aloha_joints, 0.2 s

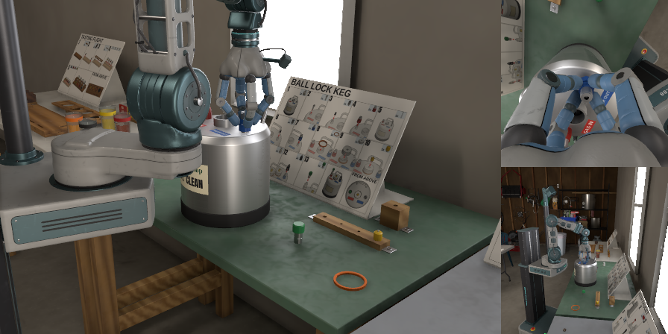R joints 38 -74 -9 127 0 62 -134, 406 54 245, 0 0 -100, -98 18 0, 19, tips 0 -17 157, 21 0 157, 0 21 157, -17 0 157. Torso joints 592. Base. Camera -64 -1020 554, 39 86 -34, 91 -41 1
[0.656, -1.285, -0.162, 2.217, 0.000, 1.082, -2.332, 0.12, 0.000, -0.017, 0.157, 0.021, 0.000, 0.157, 0.000, 0.021, 0.157, -0.017, 0.000, 0.157, 0.592, 0.000, 0.000, 0.000]

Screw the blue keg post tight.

[0.616, -1.245, -0.190, 2.243, 0.007, 1.084, -1.822, 0.03, 0.000, -0.012, 0.154, 0.009, 0.000, 0.152, 0.000, 0.012, 0.153, -0.007, 0.000, 0.152, 0.592, 0.000, 0.000, 0.000]
